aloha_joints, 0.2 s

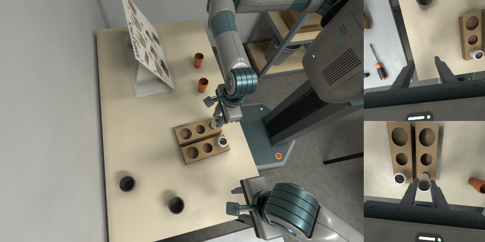R joints 91 4 -91 94 -89 89 -92, 536 105 115, 0 0 -100, 4 -100 0, 36. L joints 91 64 -81 106 -87 99 -136, 556 415 177, 0 0 -100, 3 -100 0, 61. Torso joints 659. Camera 765 365 779, -12 -38 -92, -99 15 6
[1.588, 1.122, -1.417, 1.855, -1.517, 1.732, -2.369, 0.48, 1.587, 0.064, -1.586, 1.639, -1.561, 1.552, -1.603, 0.28, 0.659]

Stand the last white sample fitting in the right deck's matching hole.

[1.587, 1.123, -1.417, 1.855, -1.517, 1.732, -2.370, 0.48, 1.558, 0.073, -1.609, 1.641, -1.593, 1.530, -1.610, 0.20, 0.659]
